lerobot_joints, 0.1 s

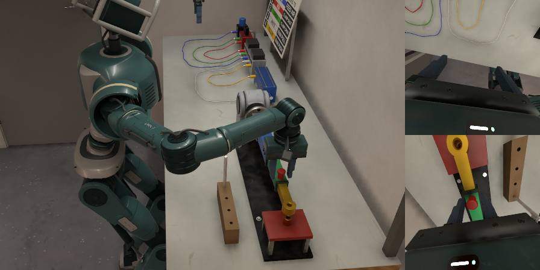R joints 108 60 -101 83 -81 95 -67, 500 -388 180, 1 2 -100, -100 1 -1, 38. L joints 9 129 0 93 129 -98 3, 334 471 345, 0 0 -100, 0 -100 0, 110. Torso joints 380. Base. Camera 194 -1242 943, 8 81 -58, 100 -9 0
{"right_j1.pos": 107.9, "right_j2.pos": 60.0, "right_j3.pos": -100.6, "right_j4.pos": 82.9, "right_j5.pos": -81.1, "right_j6.pos": 95.0, "right_j7.pos": -66.6, "right_grip.pos": 35, "left_j1.pos": 9.3, "left_j2.pos": 129.0, "left_j3.pos": 0.3, "left_j4.pos": 93.1, "left_j5.pos": 129.5, "left_j6.pos": -97.6, "left_j7.pos": 2.8, "left_grip.pos": 100, "t1.pos": 379.6, "forward.pos": 0.0, "left.pos": 0.0, "turn_left.pos": 0.0}

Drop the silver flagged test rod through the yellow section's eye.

{"right_j1.pos": 111.5, "right_j2.pos": 59.3, "right_j3.pos": -102.2, "right_j4.pos": 82.3, "right_j5.pos": -79.4, "right_j6.pos": 96.7, "right_j7.pos": -66.7, "right_grip.pos": 35, "left_j1.pos": 9.3, "left_j2.pos": 129.1, "left_j3.pos": 0.4, "left_j4.pos": 92.9, "left_j5.pos": 129.6, "left_j6.pos": -97.7, "left_j7.pos": 2.7, "left_grip.pos": 100, "t1.pos": 378.4, "forward.pos": 0.0, "left.pos": 0.0, "turn_left.pos": 0.0}
